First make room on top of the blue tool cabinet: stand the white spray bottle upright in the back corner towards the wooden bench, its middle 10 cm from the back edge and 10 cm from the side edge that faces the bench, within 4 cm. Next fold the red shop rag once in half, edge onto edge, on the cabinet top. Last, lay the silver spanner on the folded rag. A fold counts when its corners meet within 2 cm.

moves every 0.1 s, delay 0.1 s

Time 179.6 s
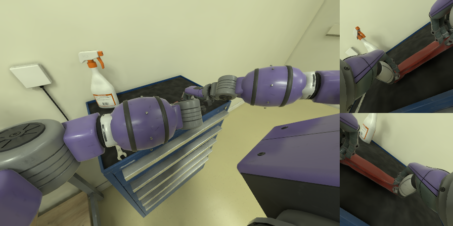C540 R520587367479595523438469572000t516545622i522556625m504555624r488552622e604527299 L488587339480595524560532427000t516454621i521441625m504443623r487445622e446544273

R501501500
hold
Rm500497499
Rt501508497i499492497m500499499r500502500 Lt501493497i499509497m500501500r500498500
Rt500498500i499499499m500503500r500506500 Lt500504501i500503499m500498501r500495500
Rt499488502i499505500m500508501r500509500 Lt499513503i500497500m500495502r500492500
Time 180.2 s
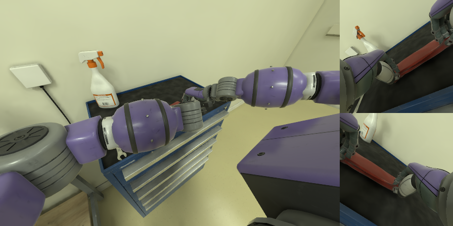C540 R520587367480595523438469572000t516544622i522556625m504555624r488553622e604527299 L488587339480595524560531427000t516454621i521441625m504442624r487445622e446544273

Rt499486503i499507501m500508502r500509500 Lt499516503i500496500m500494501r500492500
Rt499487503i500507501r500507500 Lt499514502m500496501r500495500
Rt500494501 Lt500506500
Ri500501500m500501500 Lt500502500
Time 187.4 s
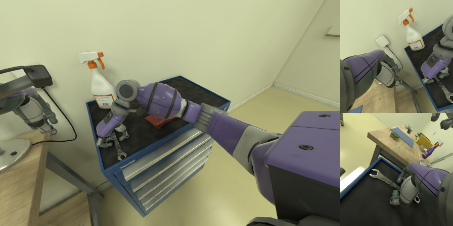C540 R446595316500600500419500442013t517527606i517567607m506543574r490540566e533568322 L427550298491599511563514424019t515470624i521437625m504437625r487436622e391515223

Ri501495500
Ri501495500
Rt501501500i501495500
Rt500502500i500495500
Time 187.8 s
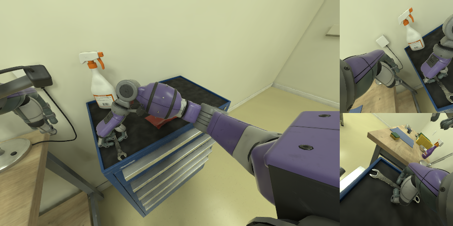C540 R446595316500600500419500442005t517532606i518560608m506543574r490540566e533568322 L427550298491599511563514424019t515470624i521437625m504437625r487436622e391515223

Rt500503500i500495500
Rt500504500i499500500
Rt500500499i500498499m500500499r500500499
Rt501502498i501496498m500500497r500500497
hold
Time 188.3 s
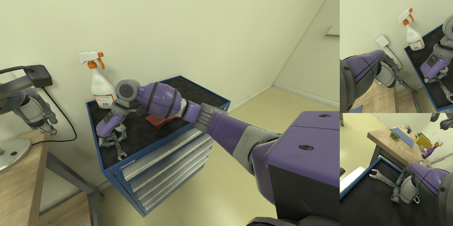C540 R446595316500600500419500442002t517534607i518558608m506543574r490540566e533568323 L427550298491599511563514424019t515470624i521437625m504437625r487436622e391515223

R500500500t501504499i501496498m500500497r500500497
R500497500i501496498m500500497r500500497
R500493500m500500497r500500497
R500491500t500504498m500500497r500500497
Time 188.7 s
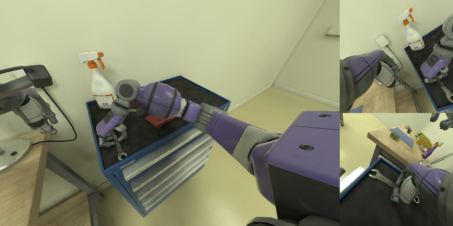C540 R446595316500600500419500442002t518533606i519557608m506543570r490540562e533568323 L427550298491599511563514424019t515470624i521437625m504437625r487436622e391515223

R500490500
R500490500i500496499m500500497r500501498
R500491500
R500495500
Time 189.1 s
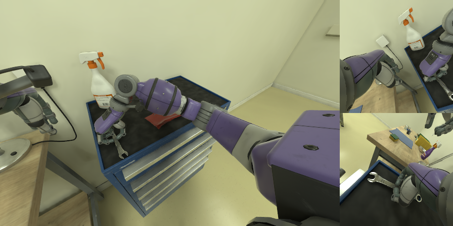C540 R447590316500600500419500442001t517533607i519556608m506543567r490541559e532566323 L427550298491599511563514424019t515470624i521437625m504437625r487436622e391515223

Rm500501498r500501499
hold
hold
R501491500
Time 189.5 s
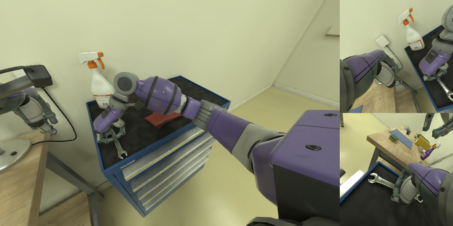C540 R447589316500600500419500442002t517533607i519556608m506544564r490542558e532566324 L427550298491599511563514424019t515470624i521437625m504437625r487436622e391515223

R503482502500501500500
R508479507500505500500
R513482510500509500500
R517488514500512500500
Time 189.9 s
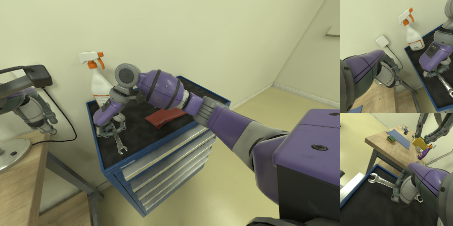C540 R450581319500600500415500448002t517533607i519556608m506544564r490542558e535562325 L427550298491599511563514424019t515470624i521437625m504437625r487436622e391515223

R519493516500514500500
R520495516500516500500e528496503
R519496516500515500500 Le501496499
R516497513500512500500
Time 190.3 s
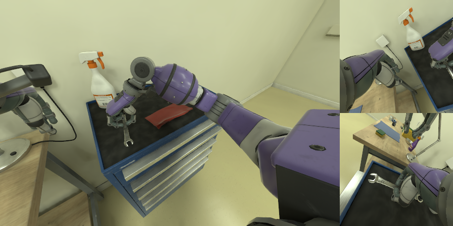C540 R458578326500600500405500469002t517533607i519556608m506544564r490542558e546560326 L427549297491599511563514424019t515470624i521437625m504437625r487436622e391514223

R512497510499509500500
R506499505500505500500
R502499502500502500500
hold
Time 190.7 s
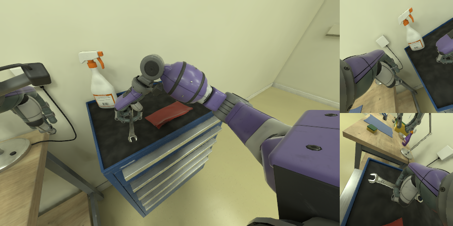C540 R462578329500600500403500477002t517533607i519556608m506544564r490542558e551560326 L427549297491599511563514424019t515470624i521437625m504437625r487436622e391513222

hold
R500500500
hold
hold
R505501504500504500500
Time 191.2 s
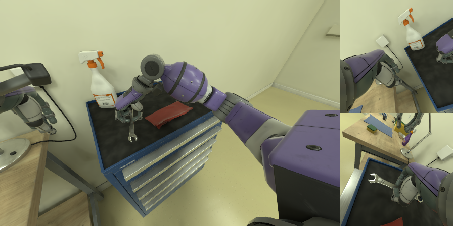C540 R462578329500600500403500477002t517533607i519556608m506544564r490542558e551560326 L427549297491599511563514424019t515470624i521437625m504437625r487436622e391513222

R511501509499509500500
R516501514498513501500
R519502516497516501500
R521502517497517501500
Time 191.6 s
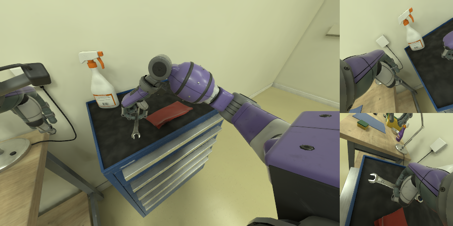C540 R467578333499600498400499492002t517533607i519556608m506544564r490542558e556560325 L427549297491599511563514424019t515470624i521437625m504437625r487436622e391513222

R521502518497517501500t501505497
R521501518497517501500
R521502517497517500500
R521502518498517500500
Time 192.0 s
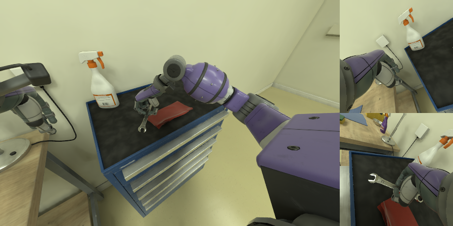C540 R477579342496600493402498522002t517533607i519556608m506544564r490542558e569558322 L427549297491599511563514424019t515470624i521437625m504437625r487436622e391513222

R521502517497517501500
R521501518497517501500
R522502518497517501500
R521502518498517501500
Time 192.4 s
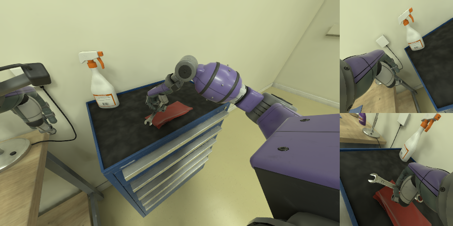C540 R485580349493599490410498544002t517533607i519556608m506544564r490542558e576557319 L427549297491599511563514424019t515470624i521437625m504437625r487436622e391513222

R521502517498517500500
R521502517497517500500
R520503516497516501500
R517511514498514501500
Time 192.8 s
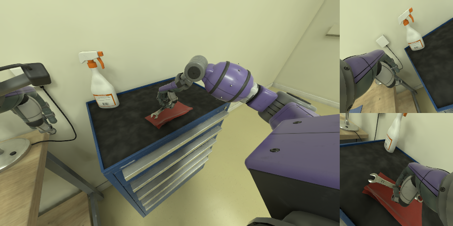C540 R495581357488599488426499568002t517533607i519556608m506544564r490542558e585553315 L427549297491599511563514424019t515470624i521437625m504437625r487436622e391513222

R513519511499510500500
R507522505499506500500e506499496
R502521502500502500500
R500516500
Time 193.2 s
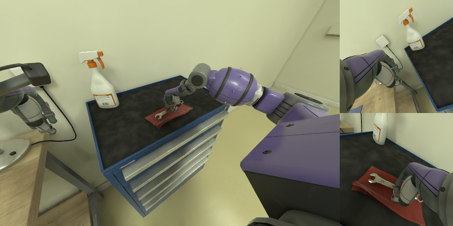C540 R499590360487598488434500575002t517533607i519556608m506544564r490542558e588553313 L427549297491599511563514424019t515470624i521437625m504437625r487436622e391513222

R500511500
R500506499
R500502499
hold
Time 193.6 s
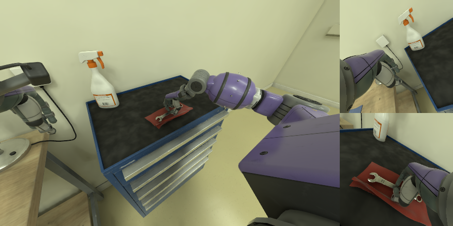C540 R499593360487598488433500575002t517533607i519556608m506544564r490542558e588553313 L427549297491599511563514424019t515470624i521437625m504437625r487436622e391513222

hold
Rt500503498i500499499
Rt499500500i500499500
Rt500499500i500501500
Rt500498500i500501500
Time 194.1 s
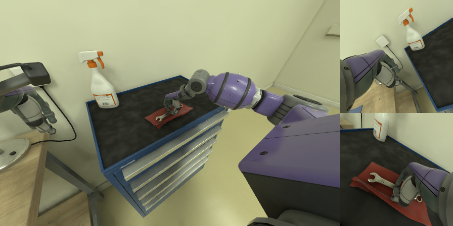C540 R499593360487598488433500575002t517533607i518557608m506544564r490542558e588553313 L427549297491599511563514424019t515470624i521437625m504437625r487436622e391513222

Rt501497500i500502499
Rt500496500i499503500
Rt500492500i499510500m500499504r500499503
Rt500495500m500499507r500499505
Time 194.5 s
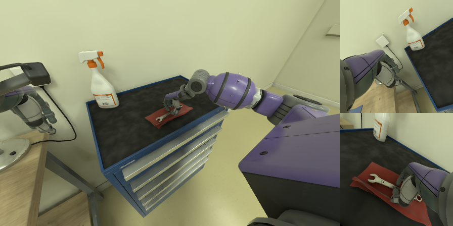C540 R499593360487598488433500575009t517528607i518561608m506544565r490542558e588553313 L427549297491599511563514424019t515470624i521437625m504437625r487436622e391513222

Rt500498500m500499507r500499506
Rm500500506r500499505
R500495500
R500486500t500500499r500500502
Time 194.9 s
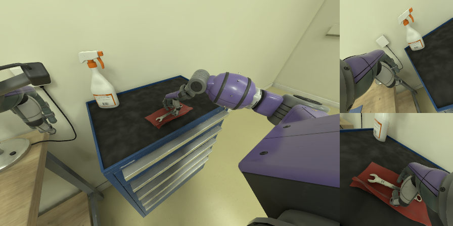C540 R499592360487598488433500575014t517526607i517567608m506543573r490540565e588553313 L427549297491599511563514424019t515470624i521437625m504437625r487436622e391513222

R502477500m500500501r500500501
R504471500
R508465500t499495500i499505499
R514460499t498489502i499511500
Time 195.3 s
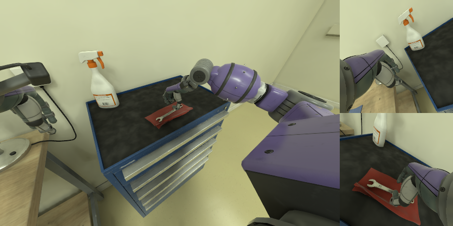C540 R500582360487598489434500575014t517526606i517568608m506543574r490540566e588551313 L427549297491599511563514424019t515470624i521437625m504437625r487436622e391513222

R518457499t497486508i498515508
R520457499t498485514i498517516
R520458499t500489514
R519459499
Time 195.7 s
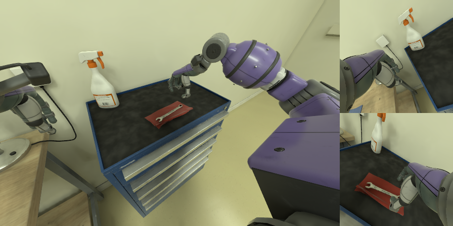C540 R508563359487598489434500575040t515510617i515587620m506543574r490540566e591543312 L427549297491599511563514424019t515470624i521437625m504437625r487436622e391513222

R517465499
R512475500t500500501
R507485500t499499500
hold
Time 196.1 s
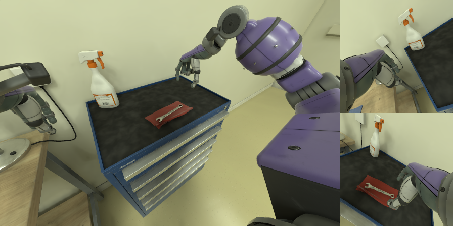C540 R515549359487598489433500575045t515506623i515589624m506543574r490540566e592539312 L427549297491599511563514424019t515470624i521437625m504437625r487436622e391513222

hold
hold
R500500500
hold
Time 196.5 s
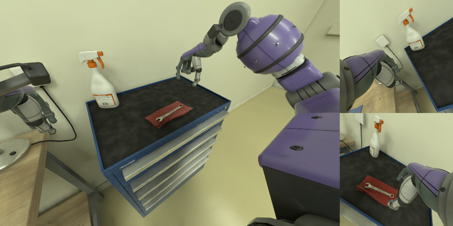C540 R515549359487598488433500575047t515505623i515589624m506543574r490540566e592539312 L427549297491599511563514424019t515470624i521437625m504437625r487436622e391513222

hold
hold
hold
hold
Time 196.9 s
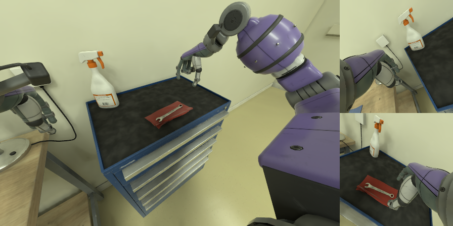C540 R515549359487598488433500575047t515505623i515589624m506543574r490540566e592539312 L427549297491599511563514424019t515470624i521437625m504437625r487436622e391513222

done
